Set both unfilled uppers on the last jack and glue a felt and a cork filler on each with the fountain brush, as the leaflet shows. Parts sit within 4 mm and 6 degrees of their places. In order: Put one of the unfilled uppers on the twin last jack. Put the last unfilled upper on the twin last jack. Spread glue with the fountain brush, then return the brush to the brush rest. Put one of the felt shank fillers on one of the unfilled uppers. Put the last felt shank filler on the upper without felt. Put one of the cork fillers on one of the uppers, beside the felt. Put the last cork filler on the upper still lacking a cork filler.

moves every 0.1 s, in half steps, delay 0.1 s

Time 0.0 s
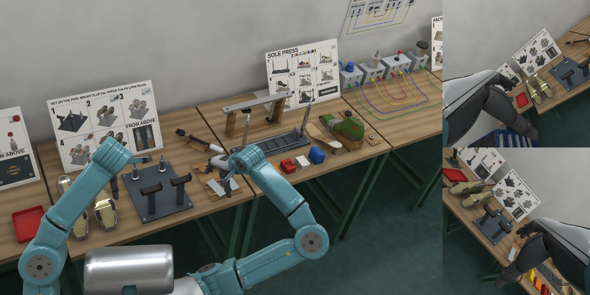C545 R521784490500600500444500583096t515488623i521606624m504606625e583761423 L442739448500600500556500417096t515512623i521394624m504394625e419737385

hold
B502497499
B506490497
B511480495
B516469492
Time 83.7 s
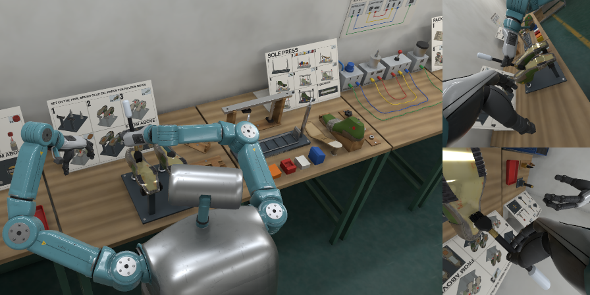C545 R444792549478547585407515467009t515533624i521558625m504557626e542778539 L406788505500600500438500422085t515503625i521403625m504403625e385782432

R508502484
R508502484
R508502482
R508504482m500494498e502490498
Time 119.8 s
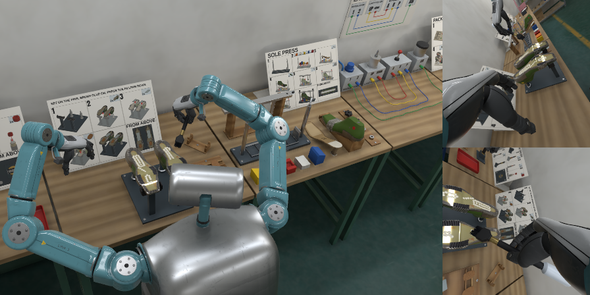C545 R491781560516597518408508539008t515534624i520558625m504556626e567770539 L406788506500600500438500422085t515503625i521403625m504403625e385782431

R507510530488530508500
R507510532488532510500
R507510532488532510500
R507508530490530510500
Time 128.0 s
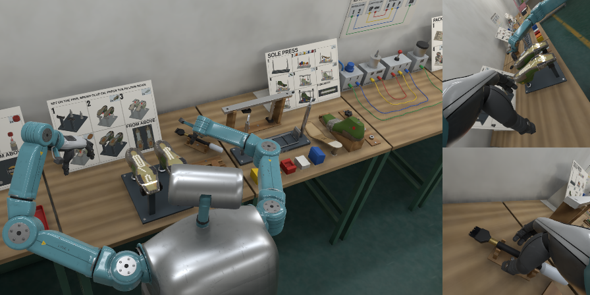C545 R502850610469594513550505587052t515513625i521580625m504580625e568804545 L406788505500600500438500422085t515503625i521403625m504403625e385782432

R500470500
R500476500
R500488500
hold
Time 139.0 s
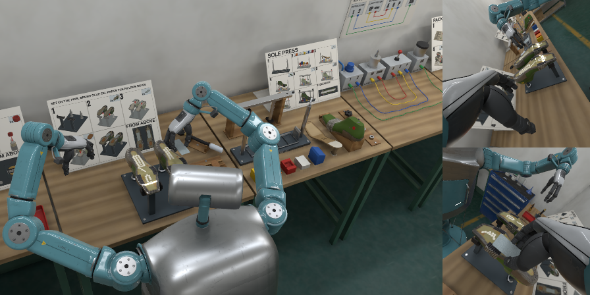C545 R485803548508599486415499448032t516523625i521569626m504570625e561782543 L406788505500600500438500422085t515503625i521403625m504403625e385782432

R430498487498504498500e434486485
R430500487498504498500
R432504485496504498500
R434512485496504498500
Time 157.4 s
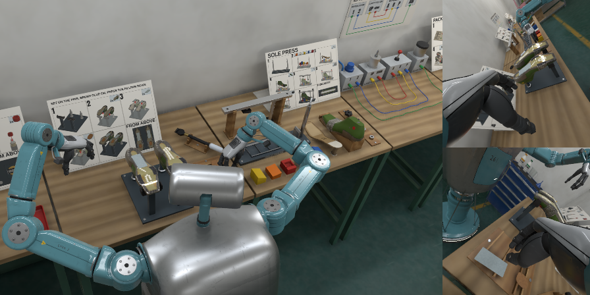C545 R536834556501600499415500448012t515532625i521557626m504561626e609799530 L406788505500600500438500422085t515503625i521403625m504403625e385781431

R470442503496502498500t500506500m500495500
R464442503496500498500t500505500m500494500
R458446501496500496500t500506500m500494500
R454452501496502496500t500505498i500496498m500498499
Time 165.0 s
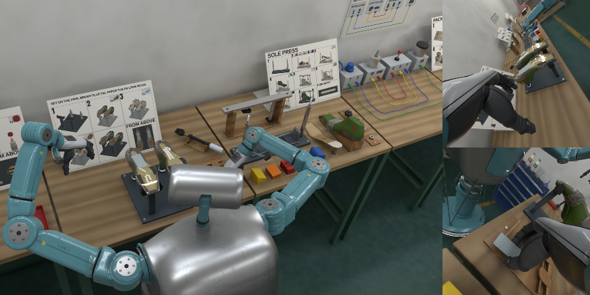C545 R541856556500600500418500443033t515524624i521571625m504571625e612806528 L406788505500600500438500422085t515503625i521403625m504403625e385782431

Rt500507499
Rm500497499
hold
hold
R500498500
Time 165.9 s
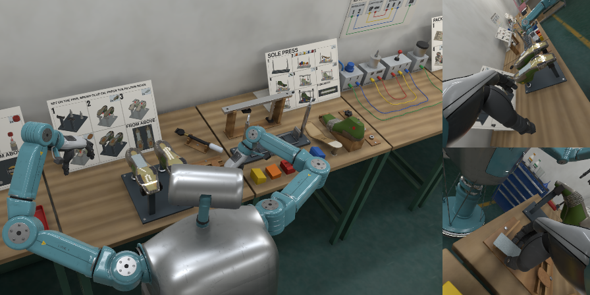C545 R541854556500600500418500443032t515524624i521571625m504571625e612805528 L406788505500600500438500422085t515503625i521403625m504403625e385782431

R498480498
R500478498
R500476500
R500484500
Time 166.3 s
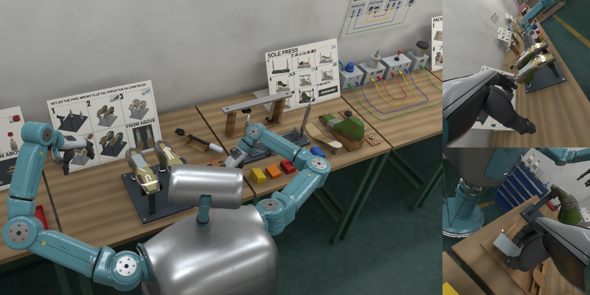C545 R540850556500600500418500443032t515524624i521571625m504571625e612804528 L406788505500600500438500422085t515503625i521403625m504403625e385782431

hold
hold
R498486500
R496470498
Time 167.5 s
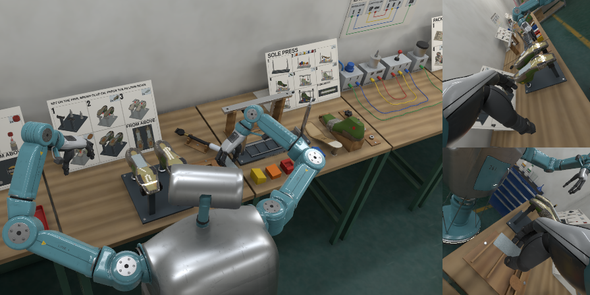C545 R535828557502600497417500444032t515524624i521571625m504571625e605799533 L406788505500600500438500422085t515503625i521403625m504403625e385782432

R456448501496502496500
R454448499496502498500
R450452499496502498500
R446456499496504498500t502507499
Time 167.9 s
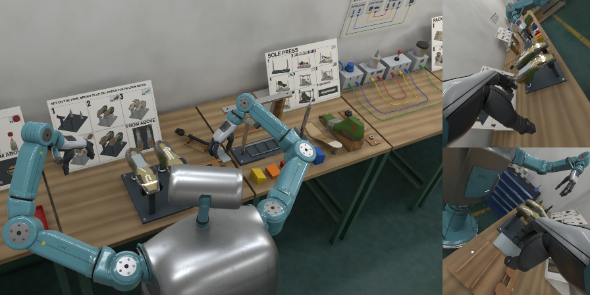C545 R526816557504600494416500445032t515524624i521571625m504571625e595794538 L406788505500600500438500422085t515503625i521403625m504403625e385782432

R440462499494504496500
R438470497494504496500
R436482497494502496500e440478511
R434490497494502496500
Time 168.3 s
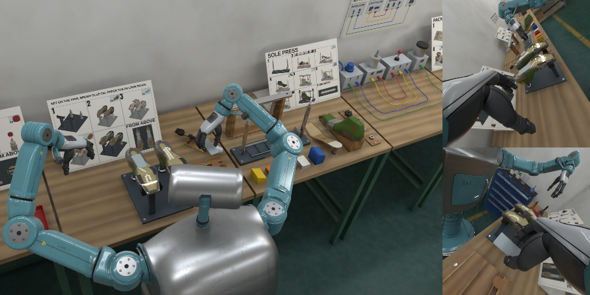C545 R513808557506599489415500448032t517524624i521571625m504571625e582790542 L406788505500600500438500422085t515503625i521403625m504403625e385782432

R430494497494504496500
R430496495496504498500t499507499
R430498495496504498500
R432500497496504498500
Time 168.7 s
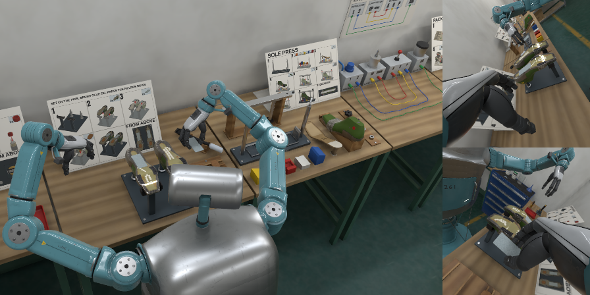C545 R498806556509598484414500449032t517524624i521571625m504571625e568787544 L406788505500600500438500422085t515503625i521403625m504403625e385782432

R432504495496504498500
R434508491496502498500
R444516489496502498500e450496491
R456522489
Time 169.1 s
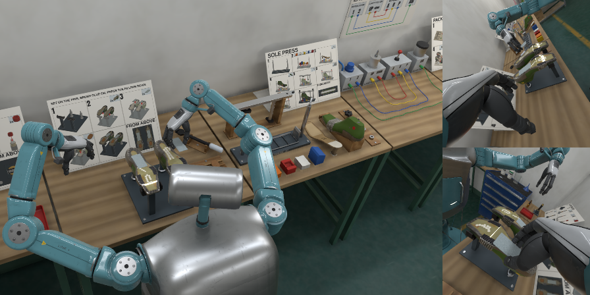C545 R484806555510598481413500452032t516524625i521571625m504571625e553786543 L406788505500600500438500422085t515503625i521403625m504403625e385782432

R472524493
R484526496
R492518498
R496510498
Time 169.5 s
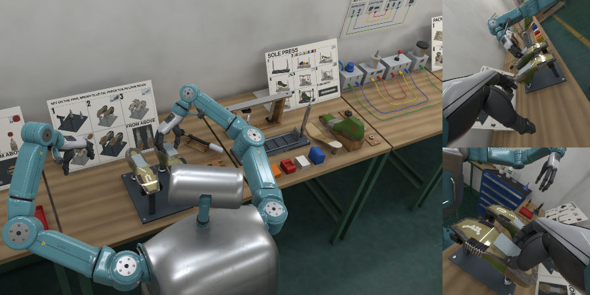C545 R477812553511597480412500452032t516524625i521571625m504571625e548787542 L406788505500600500438500422085t515503625i521403625m504403625e385781431

hold
hold
hold
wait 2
R500504504
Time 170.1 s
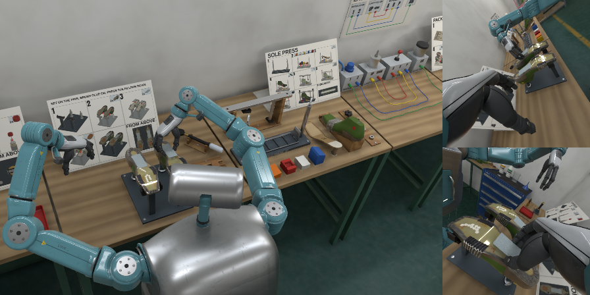C545 R476813553510597480412499452032t516524625i521571625m504571625e548788542 L406788505500600500438500422085t515503625i521403625m504403625e385781431

R500508504498500500500
R498508502
R498504502498500498500
R500502502
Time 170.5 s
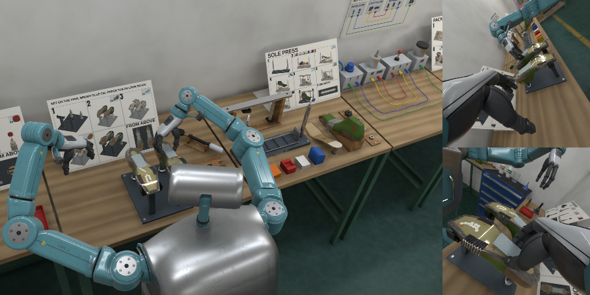C545 R476814553511597479412499452032t516524625i521571625m504571625e548788542 L406788505500600500438500422085t515503625i521403625m504403625e385781431

hold
hold
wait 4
Rt500503500i500498500m500498500
Rt500501500i500499500m500499500
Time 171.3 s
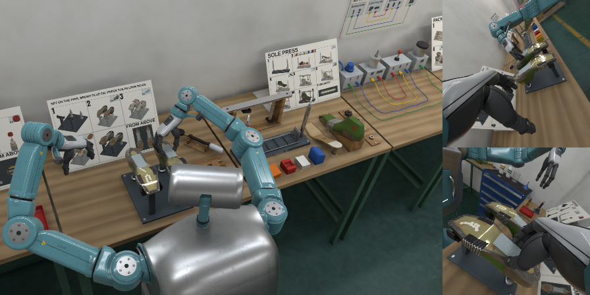C545 R476814553511597478412500452032t516524625i521571625m504571625e547788542 L406788505500600500438500422085t515503625i521403625m504403625e385781431

Rt500499500i500501500m500501500
Rt500499500i500502500m500502500
Rt500498500i500503500m500503500
Rt500497500i500503500m500503500
Rt500494500i500504500m500504500
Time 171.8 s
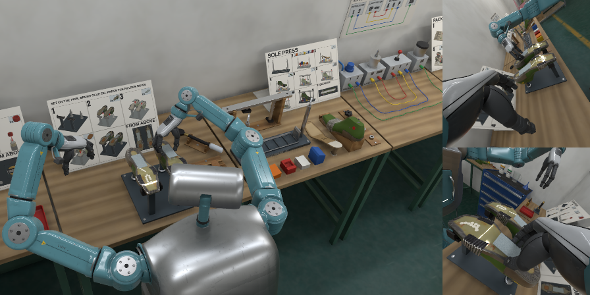C545 R476814553511597478412500452036t516522625i521573625m504573625e547788542 L406788505500600500438500422085t515503625i521403625m504403625e385781431

Ri500502500
Ri500501500
hold
hold
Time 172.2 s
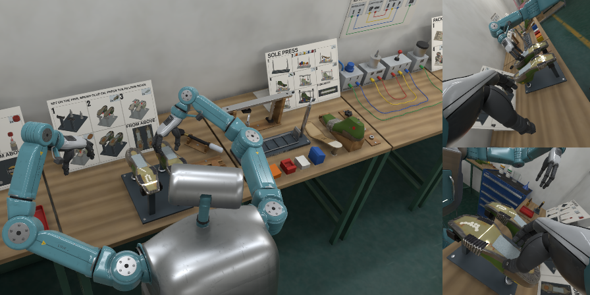C545 R476814553511597478412500452046t515516625i521577625m504577626e547788542 L406788505500600500438500422085t515503625i521403625m504403625e385781431

hold
R500496500
R500490502i500501500
R498486502
R498488502
hold
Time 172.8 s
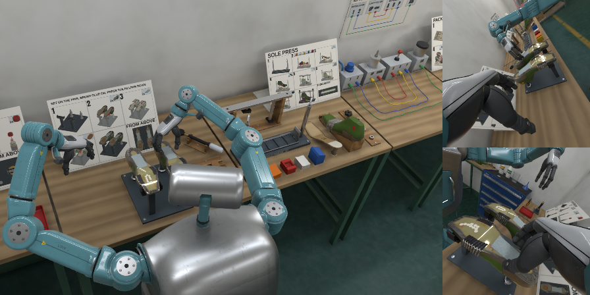C545 R476812554511597478412499452046t515516625i521577625m504577626e546787542 L406788505500600500438500422085t515503625i521403625m504403625e385781431

R500498502
hold
hold
hold
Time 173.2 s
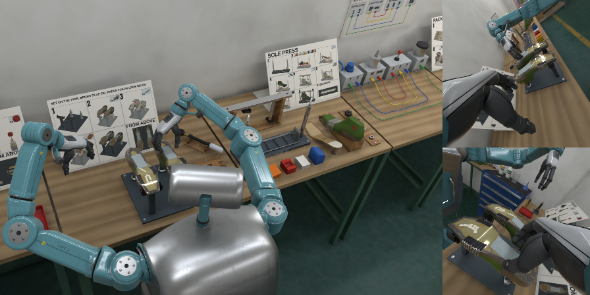C545 R476812554511597478412500452046t515516625i521577625m504577626e546787542 L406788505500600500438500422085t515503625i521403625m504403625e385781431

Rt500506500i500495500m500495500
hold
Rt500506500i500495500m500495500
Rt500505500i500495500m500495500
Rt500505500i500495500m500495500
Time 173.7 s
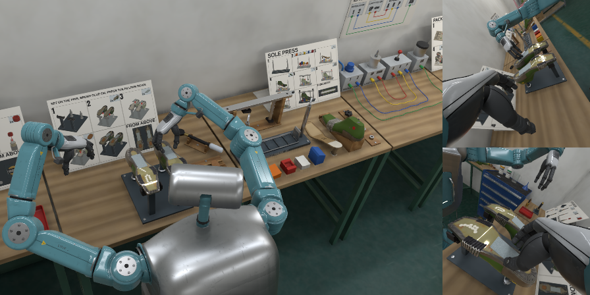C545 R476812554511597478412500452035t516522625i521572625m504572626e546787542 L406788505500600500438500422085t515503625i521403625m504403625e385781431

Rt500506500i500495500m500494500
Rt500506500i500495500m500494500
Rt499506500i500495500m500494500
Rt499506500i500495500m500494500
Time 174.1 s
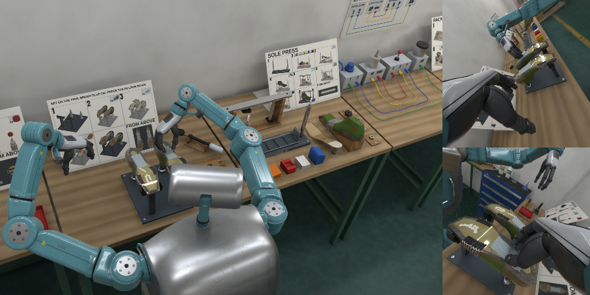C545 R476812554511597478412500452021t516529625i521565625m504564626e546787542 L406788505500600500438500422085t515503625i521403625m504403625e385781431

Rt500506500i500495500m500494500
Rt500506499i500495500m500494499
Rt500506499i500495500m500494499
Rt500506500i500495500m500495500
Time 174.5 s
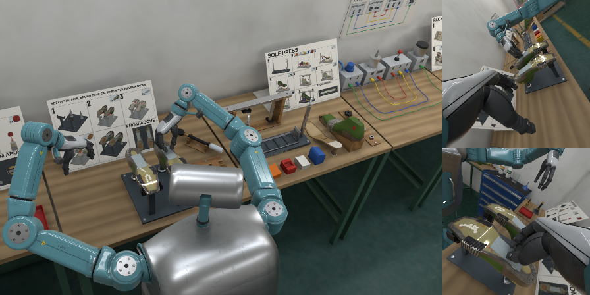C545 R476812554511597478412500452007t515536625i521559625m504557625e546787542 L406788505500600500438500422085t515503625i521403625m504403625e385781431

Rt500504500i500495500m500496500
Rt500504500i500494500m500496500
Ri500498500m500499500
Rt501509497i499495498m500498499
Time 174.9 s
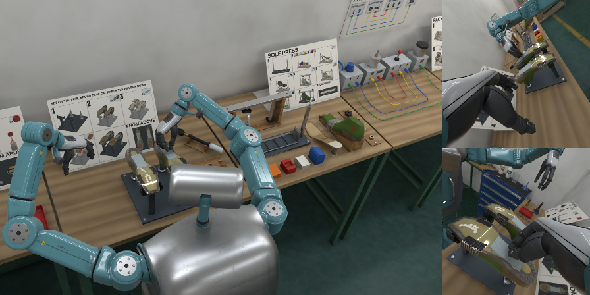C545 R476812554511597478412500452000t515541625i521553626m504551625e546787542 L406788505500600500438500422085t515503625i521403625m504403625e385781431

Rt502517493i499490495m500495497
R500502498t503525489i499484493m501492496
R500506498t503524488i499484492
R500508498t503522489i497485493
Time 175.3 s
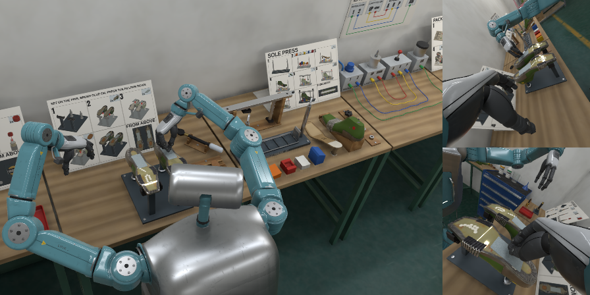C545 R476812554511597478412500452000t515547623i525550625m505549624e546787542 L406788505500600500438500422085t515503625i521403625m504403625e385781431

R502508498i494490495
R502508498
R500506500t502516492
R500506500i497489494
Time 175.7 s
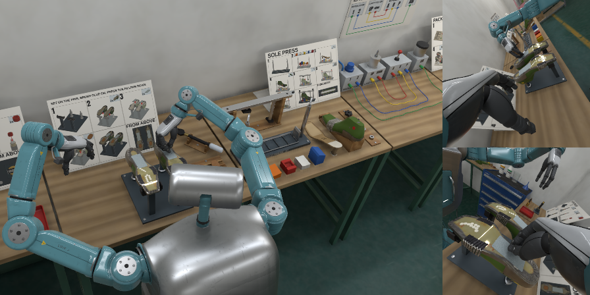C545 R476814553511597478412500452000t514551621i522548624m505551625e547788542 L406788505500600500438500422085t515503625i521403625m504403625e385781431

R500508500m500492496
R502508500
R502510500
R500512500i502489495
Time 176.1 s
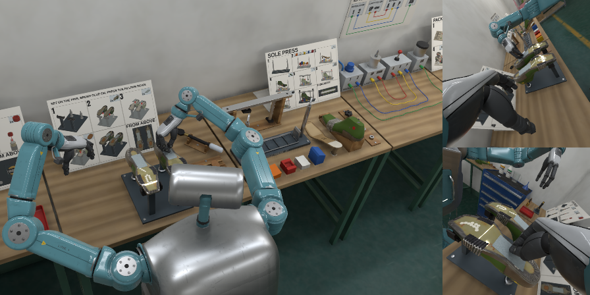C545 R476814553511597478412499452000t511550621i518548623m504552625e547789542 L406788505500600500438500422085t515503625i521403625m504403625e385781431

R500514500
hold
R502512500t504516492i497490495
Ri497491495
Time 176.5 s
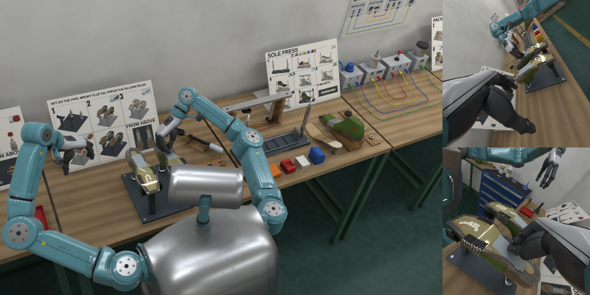C545 R476815553510597479412499452000t514552621i523547623m504551624e547789542 L406788505500600500438500422085t515503625i521403625m504403625e385781431

Ri498490495
hold
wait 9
R502502502
R500490504
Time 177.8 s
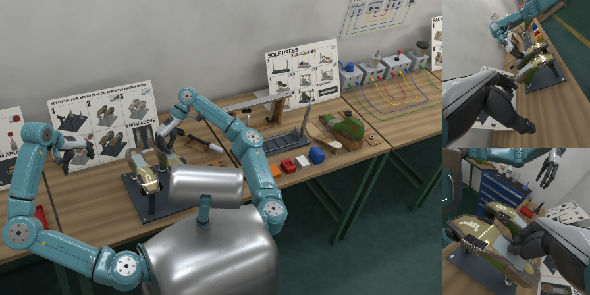C545 R476815553510597479412499452000t514552621i523547623m504551624e548789542 L406788505500600500438500422085t515503625i521403625m504403625e385781431

R498478506
R498470506
R498480504
hold
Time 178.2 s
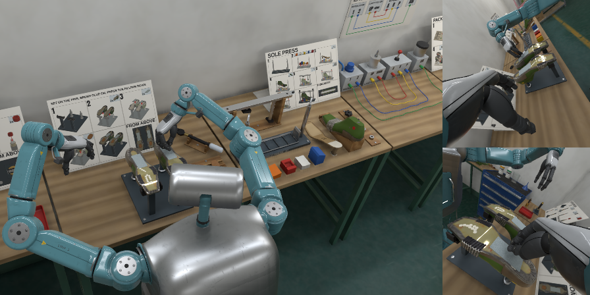C545 R476811554511597478412499452000t514552621i523547623m504551625e545787541 L406788505500600500438500422085t515503625i521403625m504403625e385781431

hold
R500500500
R502498500t503515492i497491495m500492496
R512492510500504500500t502501498i498500499m500502499
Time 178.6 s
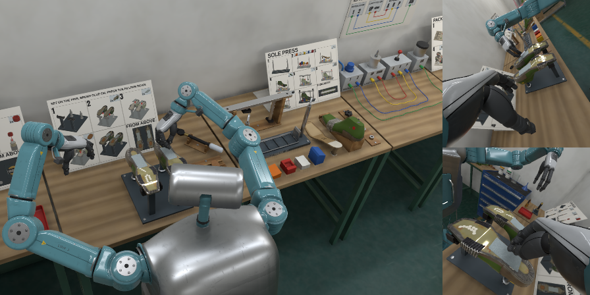C545 R476810555511597478412500452000t514552621i523547623m504551625e544786541 L406788505500600500438500422085t515503625i521403625m504403625e385781431

R526486519502510500500t502480504i499520503m500522503
R541484525502514500500t501462505i499537503m500531502e544488509
R549486529502516500500t500456505i501534502m499525501
R553492533504522500500t501471501i499521500m501514499
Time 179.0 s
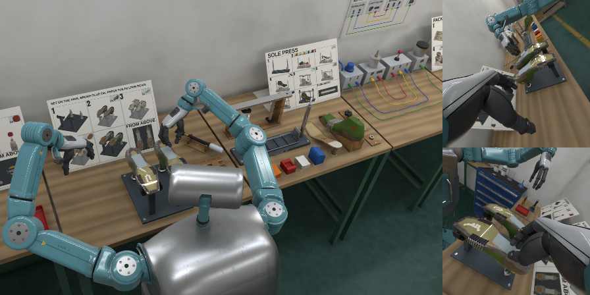C545 R482807559510597479409500459031t514528625i522573626m503575627e550785542 L406788505500600500438500422085t515503625i521403625m504403625e385781431

R555498533504528498500m501508499
R557504531504530498500t501495499
R553510529506532498500
R549518527506534498500
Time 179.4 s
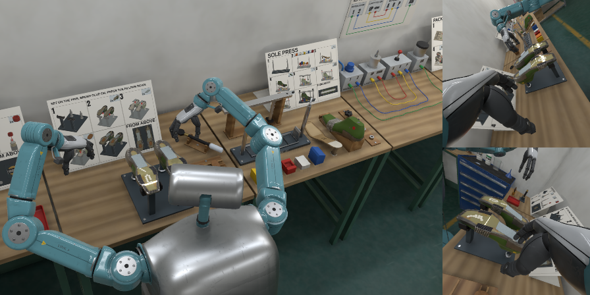C545 R494807566506598480402502479062t515508625i521586626m504586625e564785544 L406788505500600500438500422085t515503625i521403625m504403625e385782431

R547524525506534498500e572506495
R540526521506534498500
R534526517506534498500
R528526513506534500500
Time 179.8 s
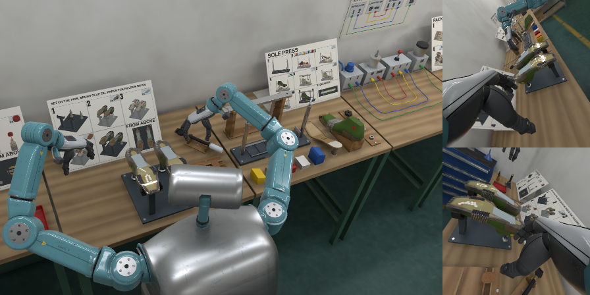C545 R503812571504599484400504505063t515508624i521586626m504586625e579787543 L406788505500600500438500422085t515503625i521403625m504403625e385782432

R524528512506534500500
R522532510506534498500
R520536508504534498500
R516538506504534498500
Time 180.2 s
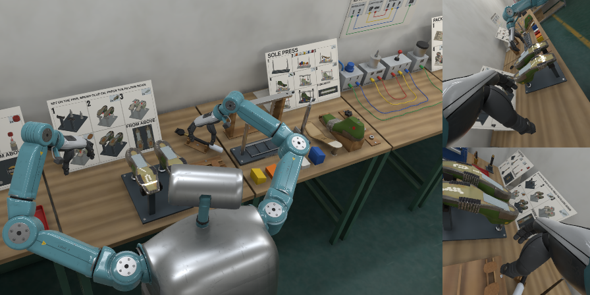C545 R508819573501599487405505530063t515508624i521586626m504586625e590789540 L406788505500600500438500422085t515503625i521403625m504403625e385782432

R514538504506536498500
R510540504506536498500
R508540504506534498500e520502492
R506540502506534498500
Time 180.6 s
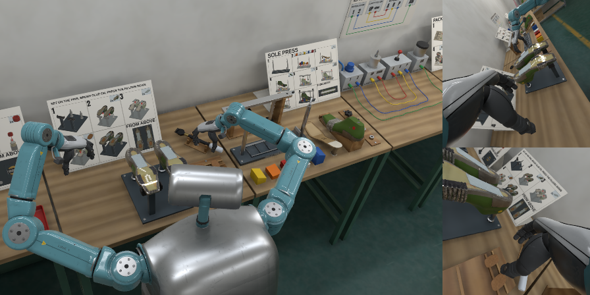C545 R511827574500600491416505555063t515508624i521586626m504586625e596792538 L406788505500600500438500422085t515503625i521403625m504403625e385782432

R504538498506534498500
R502536494506534498500
R498536492506534498500
R492542490506534498500
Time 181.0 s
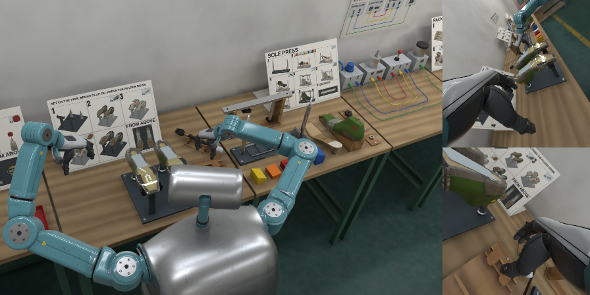C545 R512835574500600496433503574063t515508624i521586626m504586625e598793537 L406788505500600500438500422085t515503625i521403625m504403625e385782432

R490548490506532498500
R492550492504524500500
R496552494502514500500
R498548496502508500500
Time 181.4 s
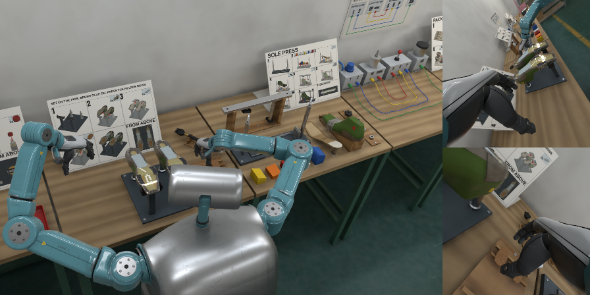C545 R510846572500600499449501586063t515508624i521586626m504586625e595796538 L406788505500600500438500422085t515503625i521403625m504403625e385782432

R498540498e494510502
R498532500
R498524502
R500516502
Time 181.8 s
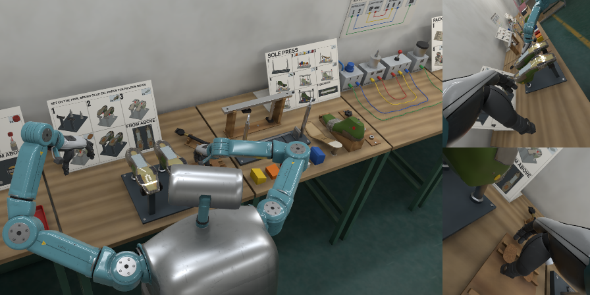C545 R509854572500600500452500588063t515508624i521586626m504586625e594798539 L406788505500600500438500422085t515503625i521403625m504403625e385782432

R500508500
R500504500
R500502500
hold
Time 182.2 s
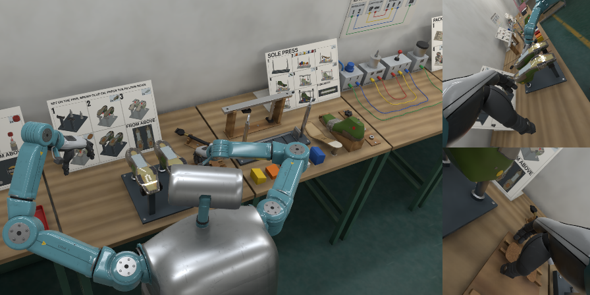C545 R509856572500600500451500587063t515508624i521586626m504586625e594800539 L406788505500600500438500422085t515503625i521403625m504403625e385782432

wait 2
Rt500506500i500497499m500495500
hold
Rt500506500i500496500m500495500
Rt500505500i500495500m500495500
Rt500504500i500495500m500495500
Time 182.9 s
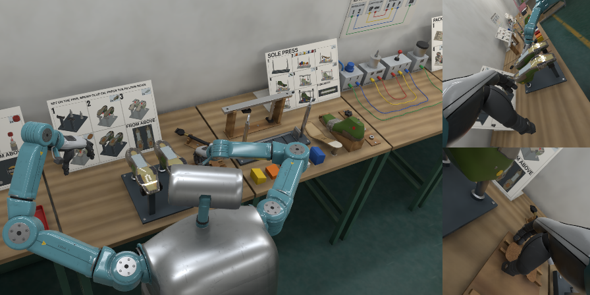C545 R509856572500600500451500587054t515513624i521582625m504581625e594800539 L406788505500600500438500422085t515503625i521403625m504403625e385782432

Rt500504500i500495500m500495500
Rt500504500i500495500m500495500
Ri500495500m500495500
Rt500499500i500495500m500499500
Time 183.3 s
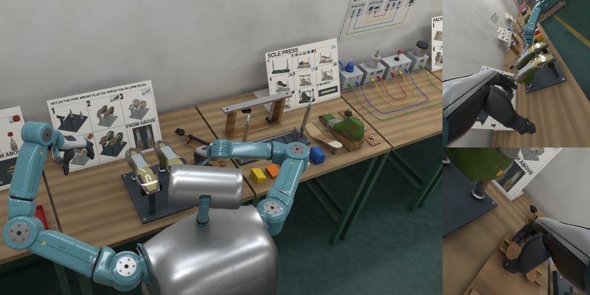C545 R509856572500600500452500587043t515517624i521576625m504575626e594800539 L406788505500600500438500422085t515503625i521403625m504403625e385782432

Rt500503500i500499500
Rt500508499i500498499m500498499
Rt501510499i500498499
Ri500495499m500496499
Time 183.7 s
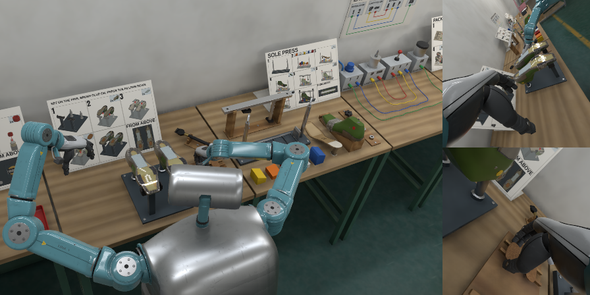C545 R509856572500600500452500587042t515518625i521574625m504575626e594800539 L406788505500600500438500422085t515503625i521403625m504403625e385782432

hold
hold
R500496500t500508499
R500492500
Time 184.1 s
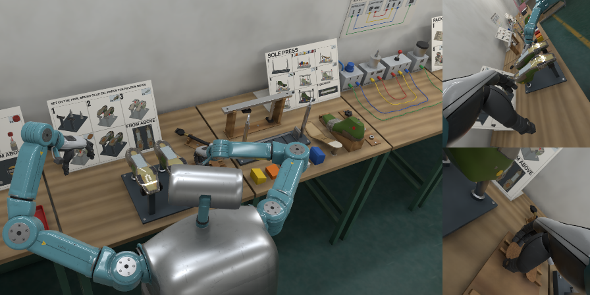C545 R509855572500600500452500587041t516519624i521574625m504574625e594800539 L406788505500600500438500422085t515503625i521403625m504403625e385782432

R500482500
R500474500
R500464498
R500456498
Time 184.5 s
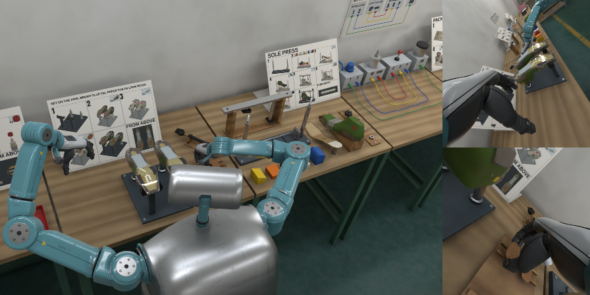C545 R509851572500600500452500587041t515519624i521574625m504574625e594798539 L406788505500600500438500422085t515503625i521403625m504403625e385782432

R498444498
R498442498
R498462498
hold
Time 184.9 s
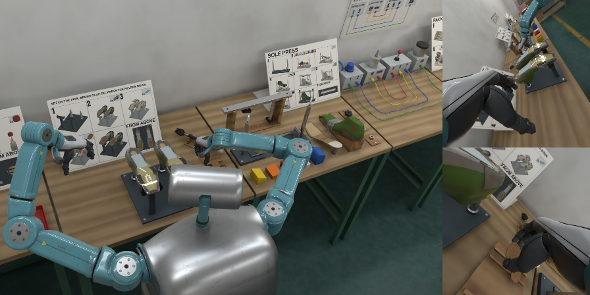C545 R509840572500600500452500587041t515519624i521574625m504574625e594794539 L406788505500600500438500422085t515503625i521403625m504403625e385782432

hold
R500500500
R500496498
R500474498e500482498
R500450496
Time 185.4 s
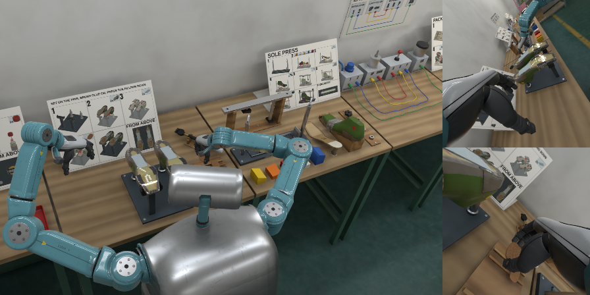C545 R509839571500600500451500587041t515519624i521574625m504574625e594794539 L406788505500600500438500422085t515503625i521403625m504403625e385782432

R498436494502500500500
R494434492502500502500
R492434488502500502500
R492436482
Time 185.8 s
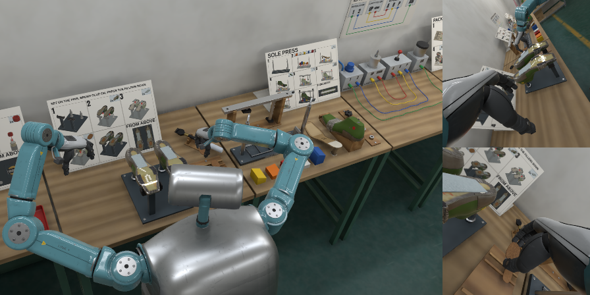C545 R508827570499600501451499587040t515519624i521574625m504574625e593788538 L406788505500600500438500422085t515503625i521403625m504403625e385782432

R485440474504500500500
R481444472504500502500e482466500
R477448468
R475454466502500502500
